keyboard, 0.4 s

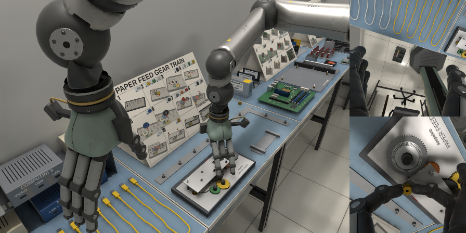R 110 570 630, 0 100 0, 19 0 -98, 11, tips 0 -16 128, 23 83 143, 0 13 130, -23 84 142. L -114 306 286, 0 100 0, 49 0 87, 126, tips 0 76 145, 23 -74 147, 0 -74 147, -23 -74 147. Base. Camera 1426, -3 55 84, 100 5 0

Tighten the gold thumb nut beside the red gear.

R> s1 q1 z4 thumb 0 -4 1 middle 0 6 2 ring 0 3 -1
